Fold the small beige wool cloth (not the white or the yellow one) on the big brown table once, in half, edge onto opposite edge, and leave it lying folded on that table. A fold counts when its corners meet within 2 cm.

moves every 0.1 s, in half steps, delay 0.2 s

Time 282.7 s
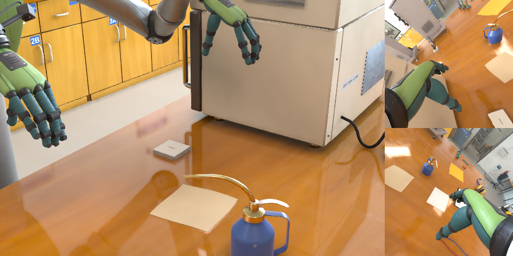C525 R435595450500600500583500444096t515488623i521606624m504606625r487607622l472604602e343587440 L522590537501600500417501556096t515512623i521394624m504394625r487393622l472396602e478594615

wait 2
Li501500500r500511501l500502501
Li502500500m501500500r500542494l502524507
Li502500500m502500500r502563467l506554496
Lr503549448l507560468
Ll505537455
Ll501510466
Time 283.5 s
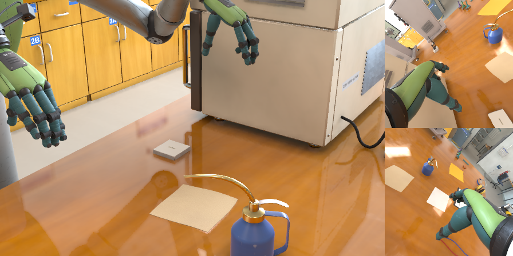C525 R435595450500600500583500444096t515488623i521606624m504606625r487607622l472604602e343587440 L522590537501600500417501556096t515512623i523395624m505394625r489451601l476439605e478594615

hold
Li500502501r500499495l500499494
L496516493t500495501i500507501m500505500
L492542478500498500500r500500497
L485566465t500496501m500505500
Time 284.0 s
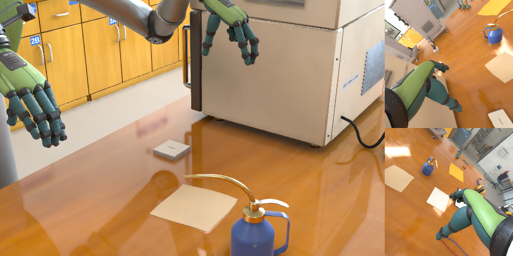C525 R435595450500600500583500444096t515488623i521606624m504606625r487607622l472604602e343587440 L522591537501600500417501556096t515512623i523396625m506394625r490460568l478462561e478594615

L480584456500498500500t500496501m500501500
L479590452500496500500t500491502i500503501m500503501r500500499l500499499
L478592447t500498500i501500500m500502500r499500500l500499500
L478590445500498500500t500497500i500502500m500503500r500500499
L477588443500498500500t500493501i500504501m500505500r500500497l501500498
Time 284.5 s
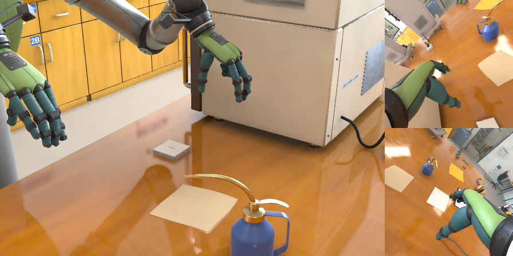C525 R435595450500600500583500444096t515488623i521606624m504606625r487607622l472604602e343587440 L518611526500600500416500554086t515502625i523403626m506400626r490460566l478461559e473601612

L476586442498496501500t500502500i500499500m501500500r500500501l501500500
L474582440r500500501
L472580434500498500500t500506499
L472574431m500499500
L474560440499498498500
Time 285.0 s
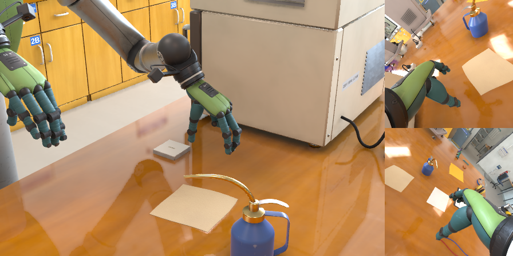C525 R435595450500600500583500444096t515488623i521606624m504606625r487607622l472604602e343587440 L511635510499600500415499552086t515503625i524403626m507402626r490460566l479461559e467611602

L479542455
L488524471500498500500
L495508488
hold
hold
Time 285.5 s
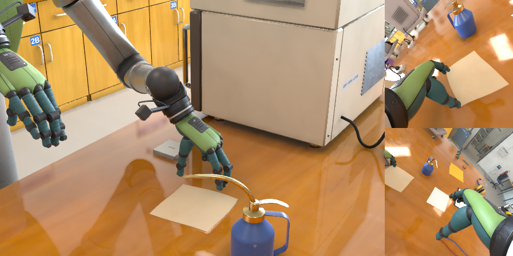C525 R435595449500600500583500444096t515488623i521606624m504606625r487607622l472604602e343587440 L506648497499600501414499550088t515505625i524402626m507402626r490460566l479460559e462618590

L502504499
L510520494
L518536490500498500500
L513536494
L503528497
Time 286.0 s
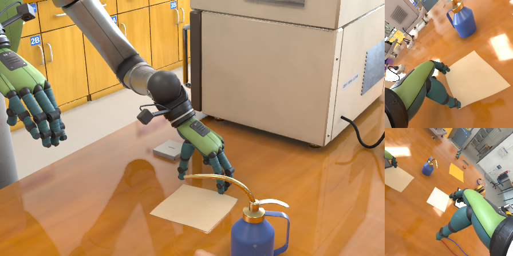C525 R435595450500600500583500444096t515488623i521606624m504606625r487607622l472604602e343587440 L508651496499600501413499550088t515505625i524402626m507402626r490460566l479460559e462619589

L500520500
L500518500
L498518501
Lt500499500
Lm500498501
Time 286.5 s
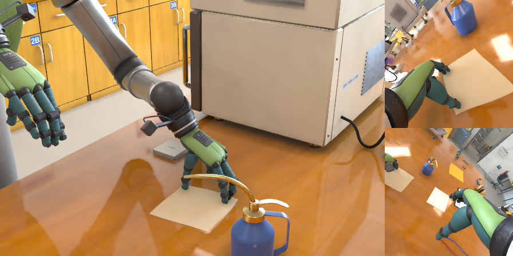C525 R434595450500600500583500444096t515488623i521606624m504606625r487607622l472604602e343587440 L509655495501600499413501549088t515506625i524403626m506403625r490460566l479460559e460620588

Li500498500m500497501
Lt500497500i500501500m500503501
Lt500492500i500507500m500509501
Lt500487500i500510499m500511500
Lt501487500i500510499m500506500
Lt501494501i500504500m500506501
Lt501498501m500501501
Lt501493501i500505501m500504501
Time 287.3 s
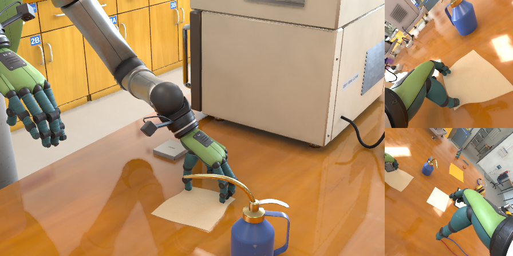C525 R434595450500600500583500444096t515488623i521606624m504606625r487607622l472604602e343587440 L509655495501600499413501549073t514497624i523411625m506409624r490460566l479460559e460620588

Lt501488500i500507500m500507500r500500497l500500497
Lt501485500i500508500m500508500
Lr500500497
Lt501487499i500508500m500506500r500500497l501500498
Lt501491499i500508500l501499498
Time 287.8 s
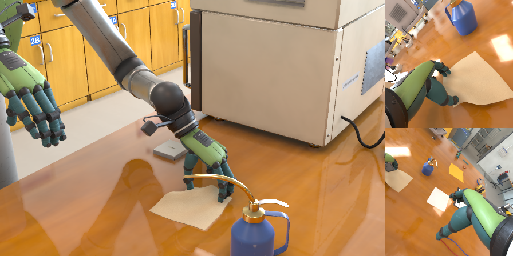C525 R434595450500600500583500444096t515488623i521606624m504606625r487607622l472604602e343587440 L509655495500600499413501549063t515491625i523413625m506414625r490460563l479460557e460620588

Lt501495499r500500497l501499498
Li500508500m500503500r500499497l500500498
Lt500500501r500499498l500500498
Lt500501501i500507500r500498500l499500500
Li500506500r500499502l500500501
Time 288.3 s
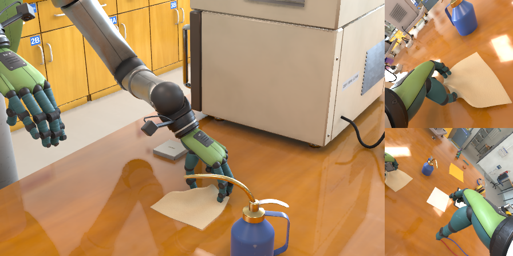C525 R434595450500600500583500444096t515488623i521606624m504606625r487607622l472604602e343587440 L510655495501600499413501549051t516483624i524416625m506419625r490460559l479460554e460620588

Lr500500503l500500502
Ll501501502
Lt500502500r500501502l501501502
L495516504r500500502l500500502
L495504504t500503500i500504500m500500501l500500502
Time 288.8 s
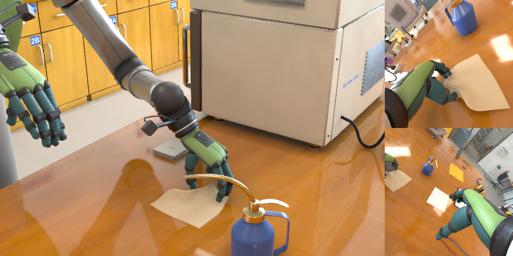C525 R434595450500600500583500444096t515488623i521606624m504606625r487607622l472604602e343587440 L510655495500600499413501549049t516483624i524418625m506420625r491459562l479461556e460620588

L495490504t500505500i500501500m500498501r499500502
L498478504t500510500i500493500m500492500l500500502
L500470500t500509500i500491500m500492500r500500502
L495474494r500500502
L488478489
L480486483
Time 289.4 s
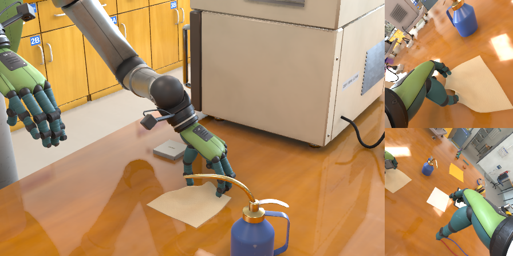C525 R435595450500600500583500444096t515488623i521606624m504606625r487607622l472604602e343587440 L509651495500600500413499549064t515492624i524414625m506414625r490459565l478461559e461619588

L475494477
L473502475
L476504478
L485502486
hold
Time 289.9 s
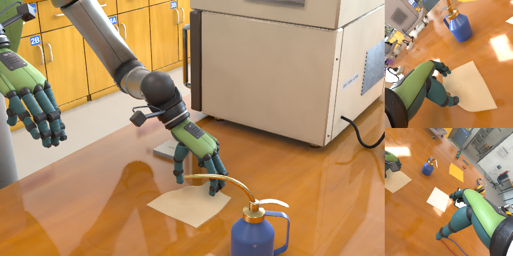C525 R435595449500600500583500444096t515488623i521606624m504606625r487607622l472604602e343587440 L504648490499600500413499549068t515494624i524412625m506412625r490459566l478460559e460620583

hold
hold
L500516506500510500500e507494520
L498532510500518500500
L499534508500512500500
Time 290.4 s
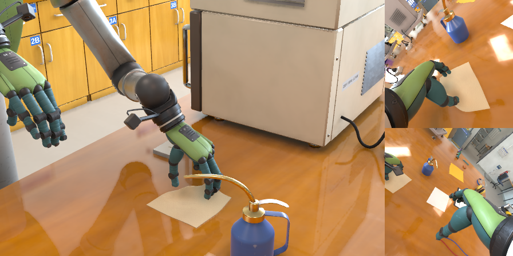C525 R435595449500600500583500444096t515488623i521606624m504606625r487607622l472604602e343587440 L502649489499600500414499550068t515494624i524412625m506412625r490459566l478460559e459621582

L498528504t500496500i500503500m500503500
L498518501t500490500i500509500m500508500
L500512500t500487500i500512500m500512500
L498510501t500488500i500512500m500512500
Lt500490500i500512500m500512500
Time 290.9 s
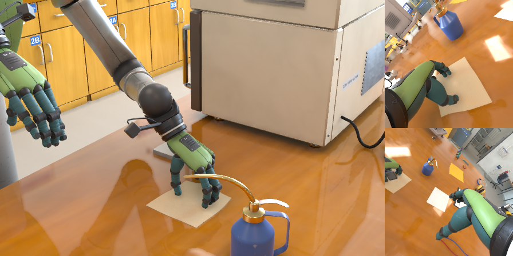C525 R435595450500600500583500444096t515488623i521606624m504606625r487607622l472604602e343587440 L502655490500600500418500557057t515488624i524417625m506416625r490459566l478460559e460620586

Lt500499500i500501500m500501500
Lt500494499i499504499m500503499r500500498l501500499
Lt501487498i499507499m500506499r500500497l501500497
Lt501486497i499508499m500507499
Lt501489498i500508499m500506499r500500497l501500498
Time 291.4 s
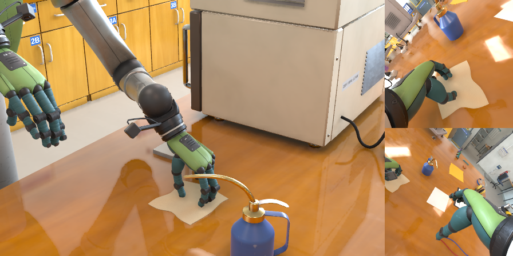C525 R434595450500600500583500444096t515488623i521606624m504606625r487607622l472604602e343587440 L502655490500600500417500556039t515479624i523425625m506425625r490459565l479460558e460620586

L497508503t500492498i500507499m500506499r500500497l500500498
Lt500495499i500506499m500504499l500500498
Lt499510503i500497502m500498502r500500504l500501504
L498506501i501496502r500500505
Li501495502
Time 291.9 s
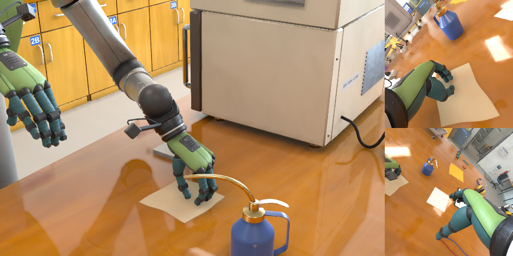C525 R435595450500600500583500444096t515488623i521606624m504606625r487607622l472604602e343587440 L502655490500600500417500556015t516464621i523435624m506435623r490460561l479460555e459620586

Li501495502m500497501
L500500500500500500500t499505501i501494502
Lt499505500i501493501m500496501
Lm500498500
Lt500500499i500496500m501500500
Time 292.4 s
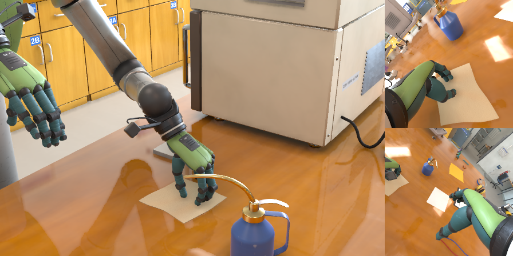C525 R435595450500600500583500444096t515488623i521606624m504606625r487607622l472604602e343587440 L502655490500600500418500557030t515475625i524431626m506431625r490460566l479461559e460620586

Lt500499500m500501500
L500500500t500504500i500493500m500496500
L501488502500504500500t500510501i500486500m500489500
L504478507500508500500t500514500i500480499m500481499
L507476520501512502500t500517500i500484499m500482500
L511480531501514502500t500517500i500488500m500485500
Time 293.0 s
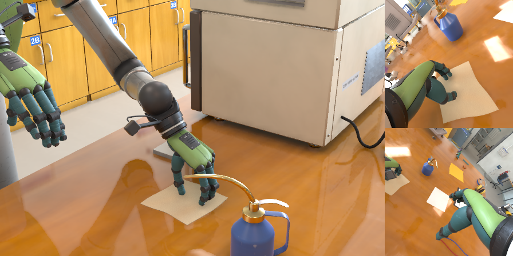C525 R435595449500600500583500444096t515488623i521606624m504606625r487607622l472604602e343587440 L502653490500600500419500558048t515483625i524419626m507422625r490460566l479461559e460620587

L516488537500512500500t500514500i500492500m500490500
L515496535500512500500i500496500
L511502531501510502500
L506504519501506502500
L504502507
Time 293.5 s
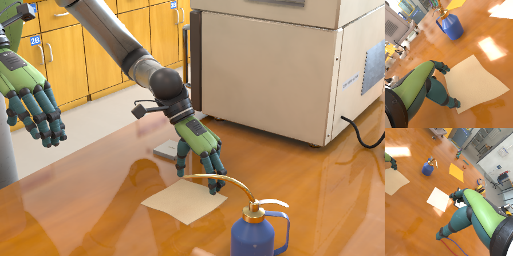C525 R435595450500600500583500444096t515488623i521606624m504606625r487607622l472604602e342587440 L505650499500600501426499567087t515504625i524402625m507402625r490460566l479461559e464615596

hold
hold
hold
L500512494500488500500
L501522492500478500500
L499526493500484500500
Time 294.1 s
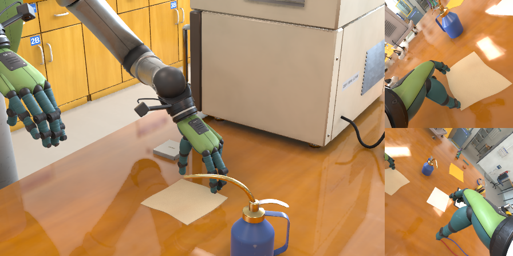C525 R435595450500600500583500444096t515488623i521606624m504606625r487607622l472604602e343587440 L506650500499600501427499569088t515505625i524402625m507402625r490460566l479461559e465614599

L500522497
L500520500
L498518501500500500500
Lm500498501
Lt501500500
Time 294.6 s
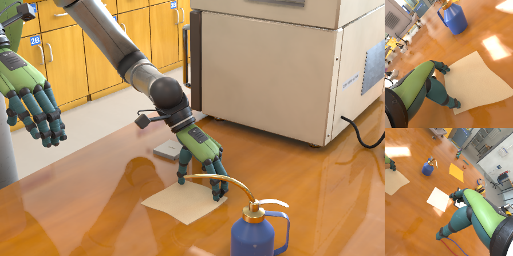C525 R434595450500600500583500444096t515488623i521606624m504606625r487607622l472604602e343587440 L506655499500600500420500561087t515505625i524402625m507403624r490460566l479461559e462617595

hold
Lm500497502
Lt501497500i500504500m500503501
Lt501492500i500509500m500509501
Lt501488500i500512500m500511500
Lt500488500i500506500m500506501
Lt500494500i500505500m500506501
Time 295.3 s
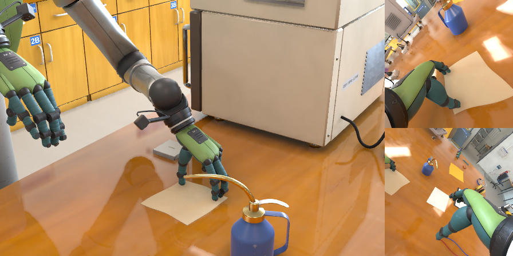C525 R434595450500600500583500444096t515488623i521606624m504606625r487607622l472604602e343587440 L506655499501600499420501560080t515502624i524408625m506405625r490460566l479461559e461618596

Li500502501m500501501
Lt501493501i500505501m500505501r500500499l500499499
Lt501488500i499508500m500507500r500500497l500500498
Lt501486500i499509500m500508500l501500497
Lt501487500m500507500r500500497l501499497
L498518504t501490500i500509500m500506500r500500497l501499497
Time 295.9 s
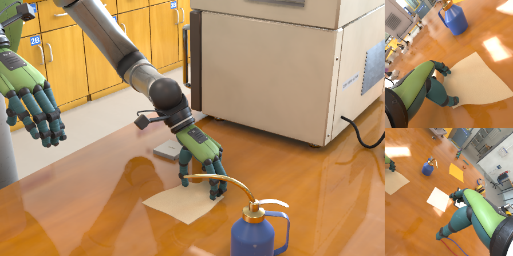C525 R434595450500600500583500444096t515488623i521606624m504606625r487607622l472604602e343587440 L506655499501600499420501560066t515493624i524413626m506412625r490460565l479461558e461618596

Lt500494500r500500497
Lt500497500r500500497l500500498
Lr500499498
L497518505t500499500l500499499
Lr500499501l500500501
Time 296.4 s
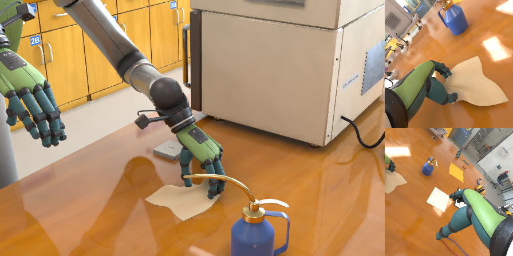C525 R434595450500600500583500444096t515488623i521606624m504606625r487607622l472604602e343587440 L506655499500600499420501560052t515485624i524418625m507419625r490459559l479460554e461617595

Lt499500500i500504500r500500502l500500502
Lr500500503l500501503
Lm500500501
Lt500499500i500505500m500501500r500500502l501500502
Lt500494500i500507500m500503500
Lt500489499i499509499m500505499r500500498l500499498
Lt500488498i499510499m499506499
